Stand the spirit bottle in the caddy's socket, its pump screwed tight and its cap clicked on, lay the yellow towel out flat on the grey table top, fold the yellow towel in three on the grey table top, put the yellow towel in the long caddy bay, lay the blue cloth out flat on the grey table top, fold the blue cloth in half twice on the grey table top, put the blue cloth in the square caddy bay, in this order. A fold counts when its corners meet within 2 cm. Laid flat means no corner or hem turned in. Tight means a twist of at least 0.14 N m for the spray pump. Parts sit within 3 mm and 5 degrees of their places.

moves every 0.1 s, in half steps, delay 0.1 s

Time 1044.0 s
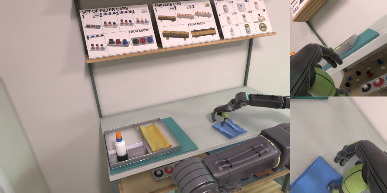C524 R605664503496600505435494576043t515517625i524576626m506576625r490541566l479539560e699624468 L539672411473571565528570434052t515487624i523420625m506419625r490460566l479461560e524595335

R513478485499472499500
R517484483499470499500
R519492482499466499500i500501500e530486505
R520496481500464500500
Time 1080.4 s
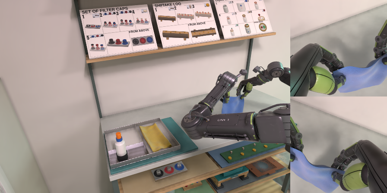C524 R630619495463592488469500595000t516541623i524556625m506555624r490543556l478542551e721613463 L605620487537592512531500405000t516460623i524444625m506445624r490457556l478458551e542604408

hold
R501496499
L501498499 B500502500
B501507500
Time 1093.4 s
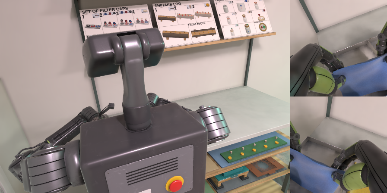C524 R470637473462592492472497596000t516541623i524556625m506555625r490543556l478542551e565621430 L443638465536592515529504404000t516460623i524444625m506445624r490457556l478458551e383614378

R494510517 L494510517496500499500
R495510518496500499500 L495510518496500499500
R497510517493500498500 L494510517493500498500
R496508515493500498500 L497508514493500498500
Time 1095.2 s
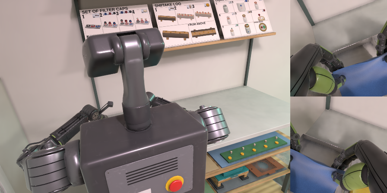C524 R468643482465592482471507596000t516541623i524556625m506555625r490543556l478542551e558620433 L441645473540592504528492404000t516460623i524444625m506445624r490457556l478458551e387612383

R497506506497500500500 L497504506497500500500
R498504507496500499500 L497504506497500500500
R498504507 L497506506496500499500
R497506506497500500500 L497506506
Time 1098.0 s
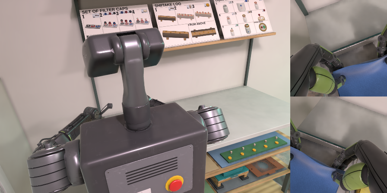C524 R464657492468591472472519594000t516541623i524556625m506555625r490543556l478542551e547620435 L437657484543590494528480406000t516460623i524444625m506445624r490457556l478458551e396613391

R499504504 L499508504499500501500
R499506504 L500506503
R499508504 L500504503500500500500
R500508503 L500506503
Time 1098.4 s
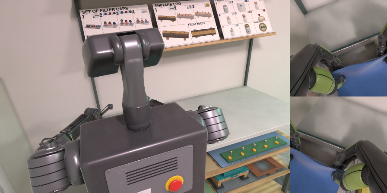C524 R464659494468590471472521594000t516541623i524556625m506555625r490543556l478542551e545619435 L437659486542590493528480406000t516460623i524444625m506445624r490457556l478458551e398613392

R499506501 L499506501
R500504500
hold
hold
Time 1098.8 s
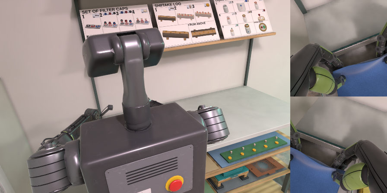C524 R463661495468590471472521594000t516541623i524556625m506555624r490543556l478542551e544620435 L437661486543590493528480406000t516460623i524444625m506445624r490457556l478458551e399613393

hold
R500498500t500511496i498493498m499495497r500500501l500500501 L500498500t500490496i499506498m500504498
R500498503t500504499i499497499m500499499r500498503l501498503 L499498504t500492498i499505499m500502499
R499494504t499494501i500504500m500505500r500499505l501497505 L498496507499500499500t500494498i499503499m500501499r500500501l500500501
R497492506t499492501i500505500m500507501r500498507l500499504 L497492506t499500499i499500499m500498500r500500503l500500503
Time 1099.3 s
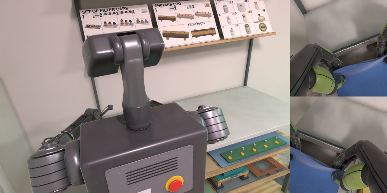C524 R463661495468590471472521594001t516540623i523556625m506556624r490542558l478540553e543619435 L436661487543590493528480406001t516460623i524444625m506445624r490457556l478458551e399613393

R498492507t499487501i500510500m500510501l500499503 L497490506t499509501i500492500m501492501r500501506l501502506
R497492506t500491501i500507501m500507501r500499504 L497492506501500501500t499511501i500491500m501491501r500502505l501502507
R496490504503500500500t500498500i500501500m500501500l500500502 L500492506504500501500t500507502i500494501m500495501
R496488504t500496500i500503500m500503500r500500502l501500502 L500490506t500508500i500494500m500494500r500500502l500501503
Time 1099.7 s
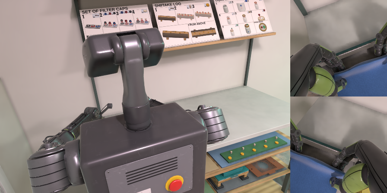C524 R463660497468590471472521594022t515528624i523565626m506565625r490540565l478539557e542618436 L436660489543590493528480406018t515469624i524437625m507437625r490459562l479460558e400612395

R499488504503500500500t500497500m500503500 L499488504503500500500t500505500r500500502
R500488503t500499500i500501500m500501500l501500502 L500486503t500501500i500499500m500499500r500500502
R500488503504500501500t500497500i500503500m500503500l500500501 L499488501503500500500t500503500i500497500m500497500r500500502
R500486500m500503500 L499486501504500501500t500503500r500500502
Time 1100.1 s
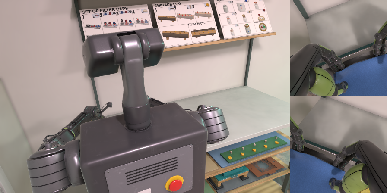C524 R462658498468591472472519594025t515527624i523567625m506567625r490540566l479539559e541617436 L436658491543590495528481406026t515473624i523433625m506433625r490459564l479461560e401611395

R500486497t500497500i500503500 L499486499i500497500m500497500r500501501
R500486497501500501500e503490506 L500486497501500501500r500501501
R500486497504500501500 L500486497503500500500m500499500
R501486499t500499500i500501500m500501500 L501486499503500500500t500501500i500499500
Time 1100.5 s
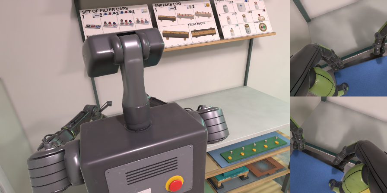C524 R462655499467591474472517594031t515524624i523570625m506570625r490540566l479539559e542616437 L435655491542591497528484406032t515476624i524430625m506430625r490460566l479461560e400610395

R501486499 L500488497503500500500
R500486497501500501500 L500486497
R500488497 L500488497501500501500
R501490496503500500500 L500488497501500501500
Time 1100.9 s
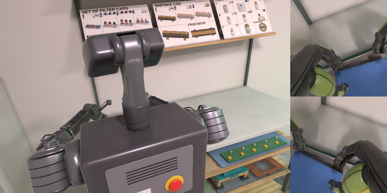C524 R462653499467591476472515595033t515523624i523571625m506571625r490540566l479539559e543616437 L435653491542591498528485405033t515477624i524429625m506429625r490460566l479461560e399610395

hold
hold
hold
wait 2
R500498497501500501500t500502500i500499500m500499500 L503498497503500500500t500498500i500501500m500501500
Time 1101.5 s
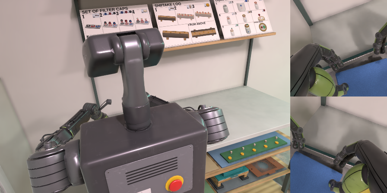C524 R462652499467591477472514595033t515523624i523571625m506571625r490540566l479539559e544616437 L435652491541591499528486405033t515477624i524429625m506429625r490460566l479461560e399610395

R499500496504500501500t501507499i500497500m500496499r500500498l500500499 L503500497504500501500t501492498i500503499m500503499r500500499l500500499e497498500
R499502493507500502500t500505500i500495500m500495500r500499500l500500501 L503504497507500502500t500495500i500505500m500505500r499500500l501500500
R499504490508500503500i500495500m500495500r500499500l500500501 L503504497511500503500r500500501
R499504490511500503500t500507500i500494500m500491500r500500501 L504506496511500503500t500494501i500508501m500509501r500500501
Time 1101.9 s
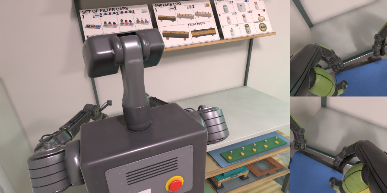C524 R462653498466592480471510595024t515528624i523567625m506567625r490540566l479539559e545617437 L435653491540592502529490405024t515472624i524433625m506433625r490460566l479461559e398610394

R499508490511500503500t500503500i500495500m500495500 L504508499510500504500t500497500i500504500m500505500
R500508492511500503500t500503500i500495500m500495500 L504508499511500503500t500496500i500506500m500505500
R502510493510500504500t500503500i500495500m500497500 L503508497511500503500t500496500i500504500m500503500
R500508494508500503500 L501510496508500503500t500497499i500502499m500502499r500500499
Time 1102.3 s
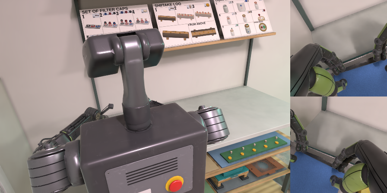C524 R461655497464592487471502596013t515532624i523561625m506560625r490540566l479539560e548620434 L436655492538592510529498404013t515468624i524439626m506440625r490460566l479461560e397613392

R500508494507500502500t500499500i500499500m500499500 L501508496507500502500t500498500i500502500m500502500
R500510494507500502500t500504499i500497499m500497499r500500499l500500499 L499510496507500502500t500497499i500503499m500502499
R501510496507500502500t500502500i500498500m500499500 L500510497507500502500t501492498i499505499m500504499r500499498l500500498
R501510496507500502500t501508498i499496499m500496499r500500498l500500498 L503508497507500502500t500499500i500501500m500501500r500499500l499500500
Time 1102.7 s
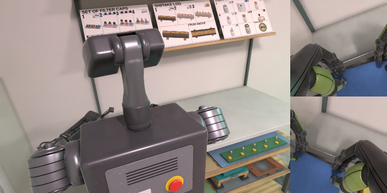C524 R461657496462592492471496596007t515535624i524557625m506557625r490540566l478539560e549623433 L436658491536592515529504404006t515464624i524443625m506443625r490460566l479461560e396615389

R501510496506500503500t501513496i499494498m500494498r500500497l501500497 L501508496504500501500t500495498i500502499m500503499r500500499l500499499
R501510496t499499501i500502500m500501500r500500501l501500501 L501508496t499501500i500499500m499500500r500500501l500500501
R501510499i501504501m500504501 L500508497501500501500t499503502i500498501m500498501
R501510499503500500500l500500502 L500508497503500500500
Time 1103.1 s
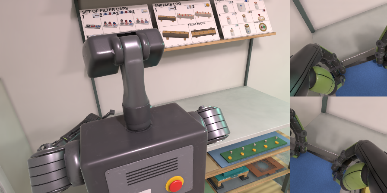C524 R461660496461592495471493596000t515541623i523555625m506555624r490540565l479539559e550625431 L436660491536592517528507404000t515460622i523445624m506445624r490459565l479461559e396617388

R500510497t500497501 L500510497503500500500t500503501
R500506497 L500508500
R499506499 L501508499
L501504499501500501500
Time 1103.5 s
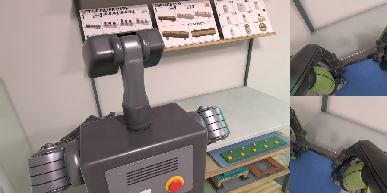C524 R461662496461592496471492595006t515536625i524557625m506558625r490540566l479539560e550626430 L436662492535592519528508405007t515464624i523442626m506443625r490459566l479461560e396618388

R500502497 L500502497
hold
hold
hold
R501490499 L501492499499500499500
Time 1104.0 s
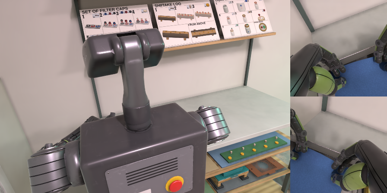C524 R461663496461592496471492595006t515536625i524557625m506558625r490540566l479539560e550626430 L436663492535592519528509405007t515464624i523442626m506442625r490459566l479461560e397619387

R500482497m500500501 L501484499
R500474497497500500500 L500474497497500500500m500499500
R501468496t500495500i500505500m500505500 L500468494496500499500t500505500i500495500m500495500
R506462497494500497500 L500464494494500497500
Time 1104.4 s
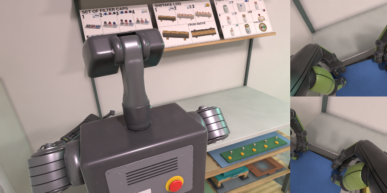C524 R461659496461592495471493596007t515536625i524558625m506558626r490540566l479539560e550625431 L436659491535592517528507404007t515464624i523442626m506442625r490459566l479461560e396618388

R507460496492500497500t500495500 L497462494492500497500t500505500i500495500m500495500
R507460496490500498500t500494500i500506500m500506500 L494460491490500498500t500506500i500494500m500494500
R510462496490500498500 L493462487490500498500t500505500i500495500e490472510
R513464496492500497500t500491500i500509500m500509500 L495464486492500497500t500509500i500491500m500492500
